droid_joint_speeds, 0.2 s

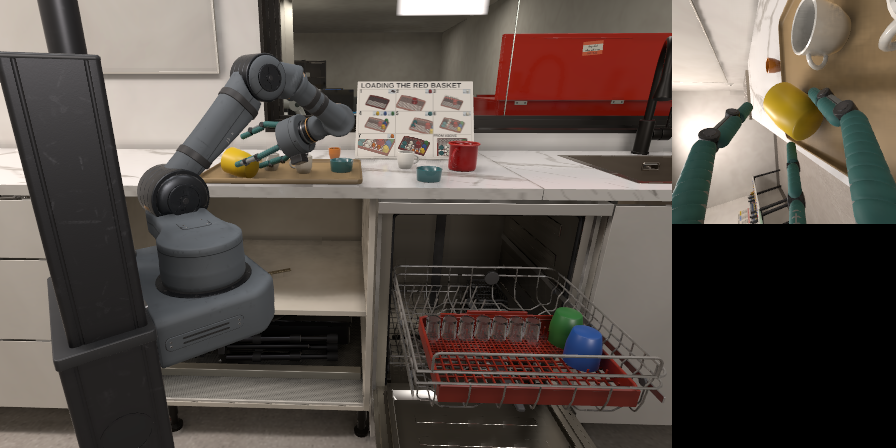R joints -89 83 37 86 19 120 53, 342 441 770, -46 82 -36, 76 15 -63, 95. Torso joints 590. Base. Camera -113 -624 958, 55 77 -33, 81 -58 0

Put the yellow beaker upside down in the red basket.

[-0.10, 0.04, 0.06, 0.06, 0.13, -0.17, 0.02, 0.26, 0.001, 0.000, 0.000, 0.00]
